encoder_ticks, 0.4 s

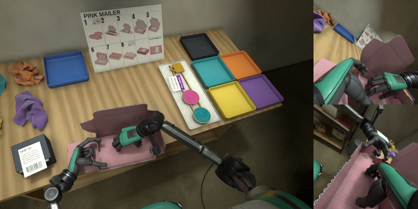R joints 39 20 -45 91 61 -72 -40, 458 19 817, 1 1 -100, 14 99 1, 73, tips 15 2 124, 21 88 125, 4 91 125, -12 91 122, -28 93 108. L joints -3 14 5 97 98 -51 0, 472 133 869, 9 -99 -12, -100 -9 0, 89, tips 9 24 118, 23 -80 125, 6 -80 125, -10 -40 65, -22 -39 59. Torso joints 272. Base. Camera 182 103 1654, 45 -29 -84, -35 -93 13
2490,2273,1531,3081,2737,1232,1590,73,15,2,124,21,88,125,4,91,125,-12,91,122,-28,93,108,2015,2204,2105,3151,3159,1467,2047,89,9,24,118,23,-80,125,6,-80,125,-10,-40,65,-22,-39,59,272,0,0,2048

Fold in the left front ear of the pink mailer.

2484,2272,1530,3069,2740,1241,1579,71,15,4,124,21,90,125,4,90,125,-13,91,122,-28,93,108,1981,2186,2094,3186,3128,1552,2072,90,9,24,118,23,-81,125,4,-83,125,-10,-40,65,-22,-39,59,272,0,0,2048
